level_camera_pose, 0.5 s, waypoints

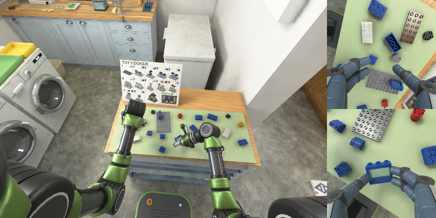R 102 818 336, -22 91 34, 86 1 51, 36, tips 0 -29 145, 12 23 146, -12 25 146. L -136 757 434, 0 100 1, -24 0 97, 42, tips 0 30 146, 12 -29 147, -12 -29 146. Base. Camera 902, 0 83 56, 100 0 0
R525705334478591534586501551036t500500500i500500500m500500500 L466689359500600501476500597042t500500500i500500500m500500500 B500500500

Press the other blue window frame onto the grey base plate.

R522701337460567563586503551021t500509498i500492498m500492498 L481685354500600500464500593038t500498500i500503500m500503500
